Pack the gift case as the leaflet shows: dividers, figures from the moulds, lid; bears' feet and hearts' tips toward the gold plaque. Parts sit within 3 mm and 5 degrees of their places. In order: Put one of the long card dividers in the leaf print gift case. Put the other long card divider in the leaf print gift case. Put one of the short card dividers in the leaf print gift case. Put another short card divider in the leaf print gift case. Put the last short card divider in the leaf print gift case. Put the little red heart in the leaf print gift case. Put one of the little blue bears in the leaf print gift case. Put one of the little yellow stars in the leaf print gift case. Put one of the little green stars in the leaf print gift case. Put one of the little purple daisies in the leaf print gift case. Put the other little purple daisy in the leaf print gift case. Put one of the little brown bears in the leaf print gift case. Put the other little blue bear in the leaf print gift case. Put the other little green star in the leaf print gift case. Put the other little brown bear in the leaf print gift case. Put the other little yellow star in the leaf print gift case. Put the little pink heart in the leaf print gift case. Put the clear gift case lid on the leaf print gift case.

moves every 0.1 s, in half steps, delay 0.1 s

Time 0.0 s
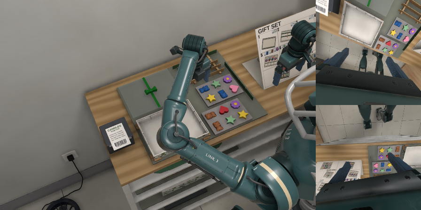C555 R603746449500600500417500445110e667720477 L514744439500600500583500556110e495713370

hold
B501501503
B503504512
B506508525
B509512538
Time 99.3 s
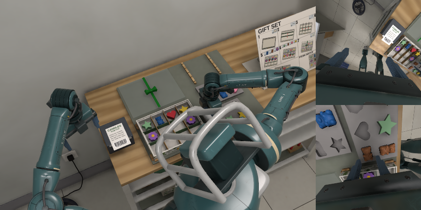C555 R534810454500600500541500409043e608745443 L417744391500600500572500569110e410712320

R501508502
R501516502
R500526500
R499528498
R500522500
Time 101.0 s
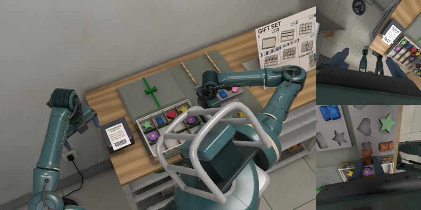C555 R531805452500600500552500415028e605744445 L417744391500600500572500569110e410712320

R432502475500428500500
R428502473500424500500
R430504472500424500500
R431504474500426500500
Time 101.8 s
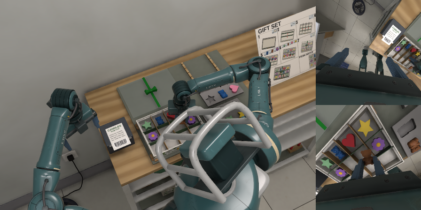C555 R502806442500600500600500504028e575744457 L417744391500600500572500569110e410713320

R434510470501450502500e422506503
R447512474501470502500
R466510484
R485506492500498500500
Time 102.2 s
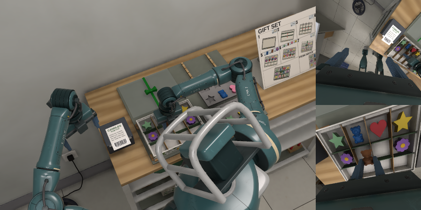C555 R489807436500600500592500539028e560745458 L417744391500600500572500569110e410713320

hold
hold
R500500500
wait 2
R502510499500498500500
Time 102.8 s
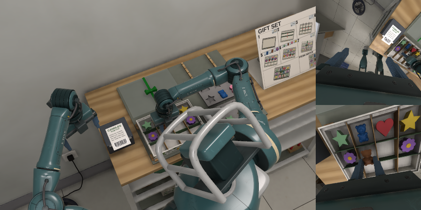C555 R487808435500600500592500540028e558745458 L417744391500600500572500569110e410713320

R501522497
R500532500500498500500
R498534501
R498528501
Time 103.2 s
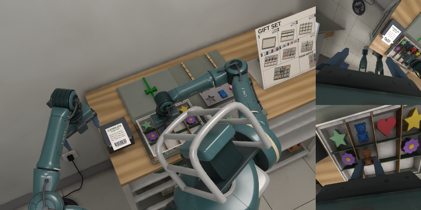C555 R487812435500600500591500541028e557747458 L417744391500600500572500569110e410713320

R498518501
hold
hold
hold
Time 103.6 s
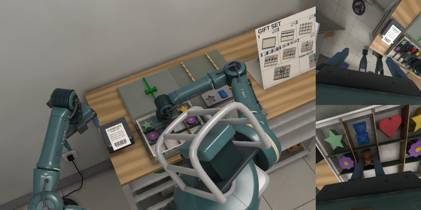C555 R486816435500600500591500541028e557749458 L417744391500600500572500569110e410713320

R502500499
R504500500500500500514
R504500500500500500507
hold
R500500500
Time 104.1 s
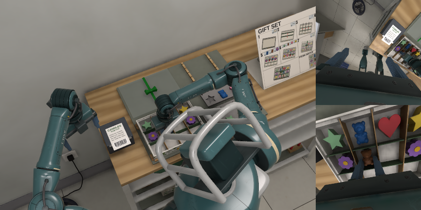C555 R487816435500600500591500541028e557749458 L417744391500600500572500569110e410713320

hold
hold
R500498500
R500488500
R500476500
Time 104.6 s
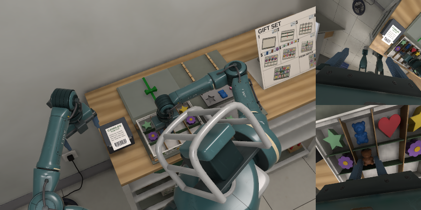C555 R487816435500600500591500541035e557749458 L417744391500600500572500569110e410713320

R500460500
R504450503
R517454511
R537468523
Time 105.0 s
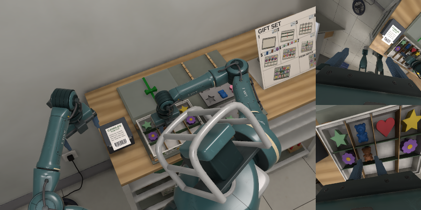C555 R487809435500600500591500541035e558746458 L417744391500600500572500569110e410713320

R563484541
R581496558500502500508
R593504568e605494484
R597508570e605494475
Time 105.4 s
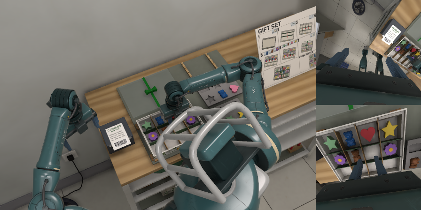C555 R499804443500600500591500541035e573744457 L417744391500600500572500569110e410713320

R593508571
R591508571
R593506571
R595506567
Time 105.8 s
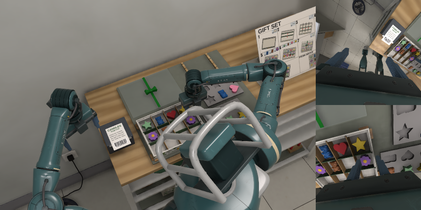C555 R519806457500600500591500541043e593744451 L417744391500600500572500569110e410713320

R597506570500502500500
R595508576
R592510573
R586510567
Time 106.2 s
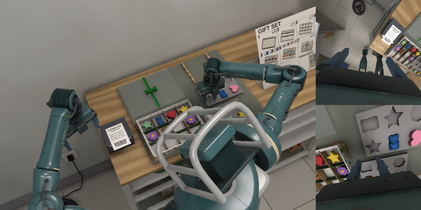C555 R539807472499600500592501540043e608744443 L417744391500600500572500569110e410713320

R568512550
R546512534
R522508515
hold
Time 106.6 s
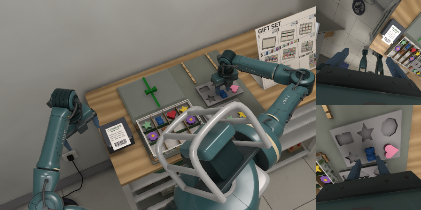C555 R553810483499600500592501540043e613744439 L417744391500600500572500569110e410713320

R500500500
hold
hold
R501508497
R503516496
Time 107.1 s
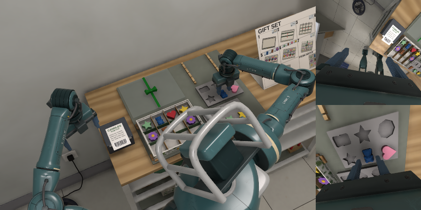C555 R554810484500600500592500540043e613744439 L417744391500600500572500569110e410713320

R504526495
R503530496
R501524497
R499510498500500500478
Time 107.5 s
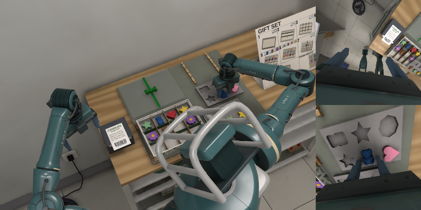C555 R555816483500600500592500540043e613744439 L417744391500600500572500569110e410713320

hold
R500498500
R500496500
R500494500
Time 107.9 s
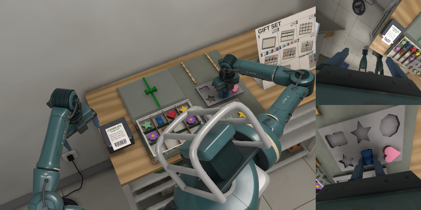C555 R555816483500600500592500540028e613744439 L417744391500600500572500569110e410713320

R502480499
R500464496
R484452488500500500490
R464448476
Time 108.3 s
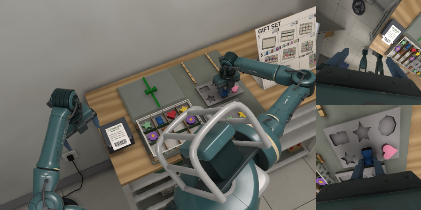C555 R555811482500600500592500540028e614744438 L417744391500600500572500569110e410713320

R438460456
R419480439
R411496428
R410504426e449496536 Le500500500
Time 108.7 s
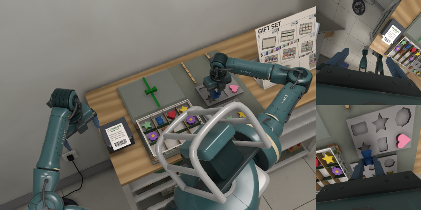C555 R541804472500600500592500540027e610744441 L417744391500600500572500569110e410713320

R408504427
R408502431
R410502430
R411502432
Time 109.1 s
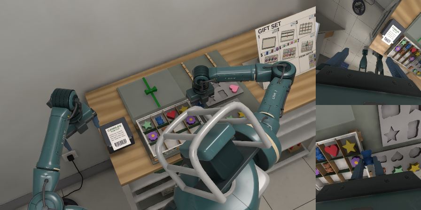C555 R522805457500600500592500540027e598743449 L417744391500600500572500569110e410713320

R411504432
R417508435e408500527
R438510452
R461508469
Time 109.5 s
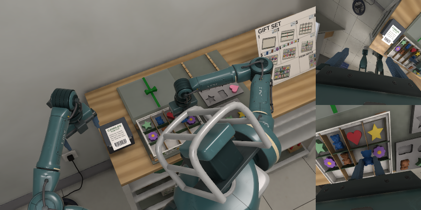C555 R504806443500600500592500540027e580744456 L417744391500600500572500569110e410713320

R483506484
hold
R500500500
hold
hold
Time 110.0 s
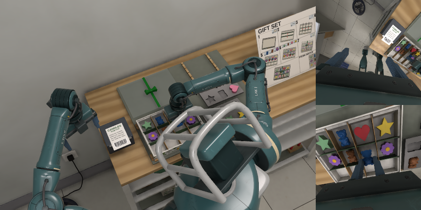C555 R500807441500600500592500540027e574744457 L417744391500600500572500569110e410713320

R501516502500496500500
R504532503500494500500
R503542501
R501538502
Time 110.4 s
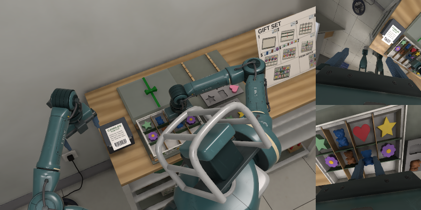C555 R501811441500600500591500542027e574746457 L417744391500600500572500569110e410713320

R500530500
R500518500
hold
hold
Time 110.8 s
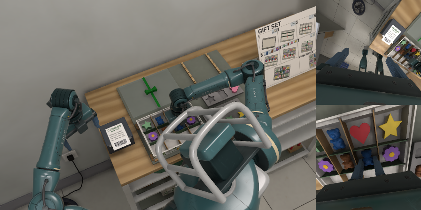C555 R501816441500600500591500542027e573748457 L417744391500600500572500569110e410713320

hold
hold
R500500500500500500514
R500502500500500500507
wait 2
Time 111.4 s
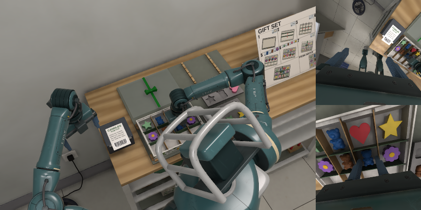C555 R501817441500600500591500542035e573748457 L417744391500600500572500569110e410713320

R497498499
R499488498
R500478500
R501462502
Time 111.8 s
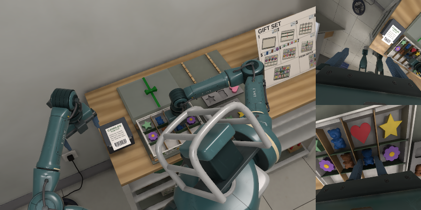C555 R501815441500600500591500542034e573748457 L417744391500600500572500569110e410713320

R501452502
R514456501500496500500
R532470501500490500500
R560486506500480500500
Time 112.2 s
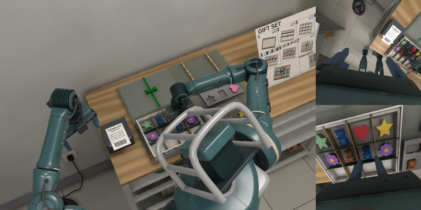C555 R503807441500600500590500544034e575745457 L417744391500600500572500569110e410713320

R583498510500472500506
R598506513499468498500
R604508512499468498500
R606508511500468500500
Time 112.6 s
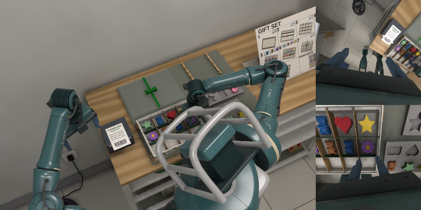C555 R520806443500600500579500561040e592744452 L417744391500600500572500569110e410713320

R605508509500466500500
R603506506502466499500
R600504505501466497500
R596506505499470498500
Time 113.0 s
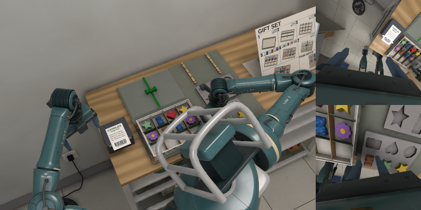C555 R542808445499600500562500578040e614744438 L417744391500600500572500569110e410713320

R588508507500478500500e564498420
R568510504500486500500e547500436
R545508503e527502458
R522506502
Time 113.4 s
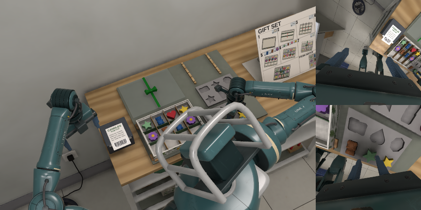C555 R559809446499600500550500586040e628743421 L418743391500600500572500569110e410713320

hold
R500500500
hold
hold
R500508500
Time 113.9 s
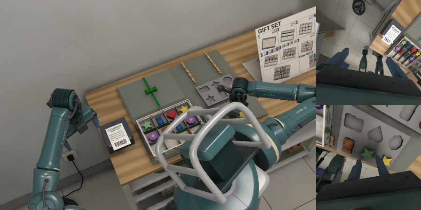C555 R560810446500600500550500586040e629743419 L417744391500600500572500569110e410713320

R502518499
R502526499500502500500
R500528500
R498520501
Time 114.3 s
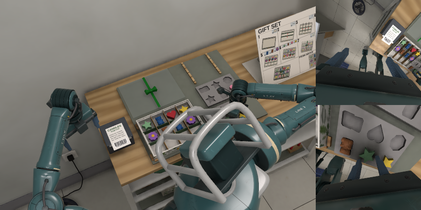C555 R561814446500600500551500586040e629742419 L417744391500600500572500569110e410713320

R500512500500500500478
hold
R502498499
hold
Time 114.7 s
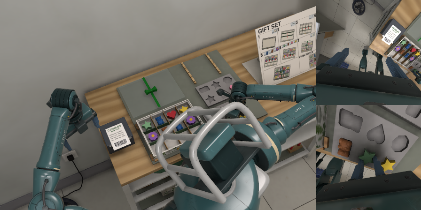C555 R561816446500600500551500586027e628742420 L417744391500600500572500569110e410713320

R499494498
R499480498
R497464499500502500490
R486450496500506500500
